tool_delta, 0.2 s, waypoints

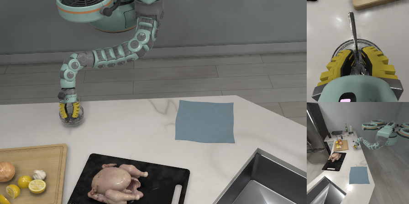R -418 1218 1274, 0 85 -53, -100 -1 -2, 16. Camera 1279, -2 67 74, 100 3 0

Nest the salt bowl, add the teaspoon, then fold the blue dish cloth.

R506500491500500500498
